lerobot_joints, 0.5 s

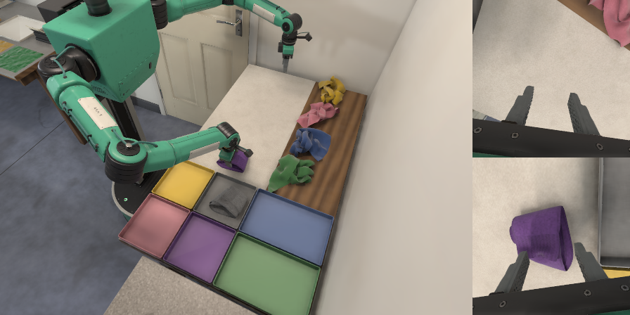R joints 84 27 -110 93 -89 54 -118, 573 -40 78, -2 28 -96, 5 -96 -28, 65. L joints 83 67 -88 86 88 -85 40, 604 504 203, -1 -1 -100, 34 -94 0, 50. Torso joints 687. Base. Camera 894 -696 1013, -26 56 -79, 91 42 0
{"right_j1.pos": 83.7, "right_j2.pos": 26.5, "right_j3.pos": -109.6, "right_j4.pos": 93.4, "right_j5.pos": -89.4, "right_j6.pos": 53.5, "right_j7.pos": -117.8, "right_grip.pos": 59, "left_j1.pos": 82.9, "left_j2.pos": 66.6, "left_j3.pos": -88.1, "left_j4.pos": 86.0, "left_j5.pos": 87.9, "left_j6.pos": -85.1, "left_j7.pos": 39.6, "left_grip.pos": 45, "t1.pos": 687.4, "forward.pos": 0.0, "left.pos": 0.0, "turn_left.pos": 0.0}

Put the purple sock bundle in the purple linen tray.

{"right_j1.pos": 83.0, "right_j2.pos": 26.3, "right_j3.pos": -109.6, "right_j4.pos": 92.5, "right_j5.pos": -89.4, "right_j6.pos": 52.9, "right_j7.pos": -118.4, "right_grip.pos": 53, "left_j1.pos": 82.9, "left_j2.pos": 66.6, "left_j3.pos": -88.1, "left_j4.pos": 86.0, "left_j5.pos": 87.9, "left_j6.pos": -85.2, "left_j7.pos": 39.5, "left_grip.pos": 45, "t1.pos": 687.2, "forward.pos": 0.0, "left.pos": -0.1, "turn_left.pos": 0.0}
